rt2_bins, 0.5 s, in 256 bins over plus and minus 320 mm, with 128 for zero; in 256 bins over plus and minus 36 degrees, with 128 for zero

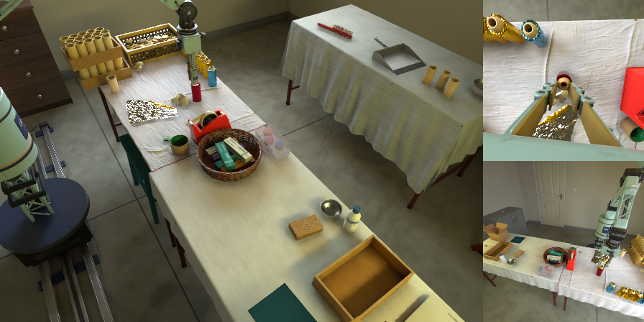R 933 -151 136, 0 0 -100, -16 -99 0, 34. Base. Camera 364 -1514 1055, 37 59 -72, 85 -53 1

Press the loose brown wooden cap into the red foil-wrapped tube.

0 128 128 125 128 128 128 215 128 128 128
